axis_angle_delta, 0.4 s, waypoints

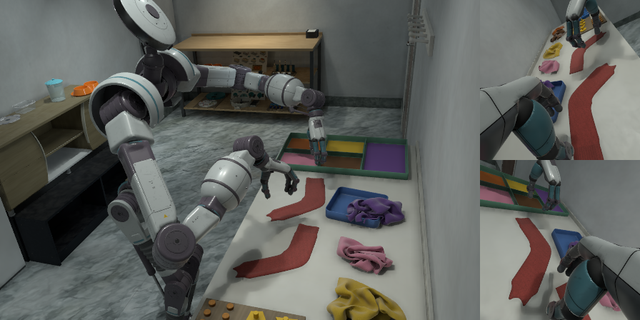R 509 -31 151, -1 0 -100, 85 53 0, 65, tips 22 17 153, 30 100 154, 6 103 154. L 638 284 149, 1 0 -100, -33 95 0, 66, tips 22 -15 153, 30 -102 155, 6 -103 154. Base. Camera 716 -1452 1024, -21 87 -45, 98 20 -7

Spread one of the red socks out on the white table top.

right position: -0.9 4.3 -5.6; rotation: 0.07 -0.05 1.00 4.3; gripper: 5.3; thumb: 0.0 0.5 0.0; index: 0.0 -0.5 0.0; middle: 0.0 -0.9 0.0
left position: -0.4 1.6 -5.4; rotation: 0.02 0.03 -1.00 12.5; gripper: 5.5; thumb: 0.0 -0.5 0.0; index: 0.0 0.7 0.0; middle: 0.0 0.9 0.0
